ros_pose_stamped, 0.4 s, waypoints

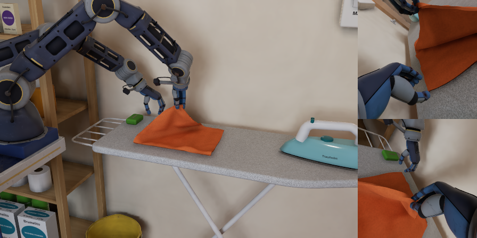R 620 -503 1016, 0 0 -100, 94 35 0, 0, tips 12 38 101, 18 49 105, 1 47 105, -10 41 103. L 734 -355 939, 8 -3 -100, -27 96 -5, 30, tips 12 -18 104, 18 -60 106, 3 -60 105, -10 -61 102. Camera -602 -962 1465, 88 32 -36, 35 -94 0
right_pose: {position: {x: 0.6195, y: -0.5029, z: 1.0162}, orientation: {x: 0.571, y: 0.821, z: -0.001, w: 0.001}}
right_gripper: {position: 0.0000}
right_thumb: {thumb_x: 0.0125, thumb_y: 0.0379, thumb_z: 0.1014}
right_index: {index_x: 0.0181, index_y: 0.0489, index_z: 0.1054}
right_middle: {middle_x: 0.0006, middle_y: 0.0467, middle_z: 0.1045}
right_ring: {ring_x: -0.0105, ring_y: 0.0414, ring_z: 0.1026}
left_pose: {position: {x: 0.7335, y: -0.3548, z: 0.9386}, orientation: {x: -0.138, y: 0.990, z: -0.018, w: 0.039}}
left_gripper: {position: 0.0298}
left_thumb: {thumb_x: 0.0123, thumb_y: -0.0179, thumb_z: 0.1042}
left_index: {index_x: 0.0177, index_y: -0.0604, index_z: 0.1055}
left_middle: {middle_x: 0.0035, middle_y: -0.0603, middle_z: 0.1048}
left_ring: {ring_x: -0.0105, ring_y: -0.0609, ring_z: 0.1023}

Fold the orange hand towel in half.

right_pose: {position: {x: 0.6195, y: -0.5030, z: 1.0163}, orientation: {x: 0.572, y: 0.821, z: -0.001, w: 0.001}}
right_thumb: {thumb_x: 0.0186, thumb_y: 0.0689, thumb_z: 0.0798}
right_index: {index_x: 0.0161, index_y: 0.0229, index_z: 0.0914}
right_middle: {middle_x: 0.0042, middle_y: 0.0356, middle_z: 0.0989}
right_ring: {ring_x: -0.0105, ring_y: 0.0413, ring_z: 0.1026}
left_pose: {position: {x: 0.7324, y: -0.3655, z: 0.9079}, orientation: {x: -0.138, y: 0.990, z: -0.018, w: 0.039}}
left_thumb: {thumb_x: 0.0121, thumb_y: -0.0182, thumb_z: 0.1050}
left_index: {index_x: 0.0177, index_y: -0.0606, index_z: 0.1055}
left_ring: {ring_x: -0.0105, ring_y: -0.0608, ring_z: 0.1023}
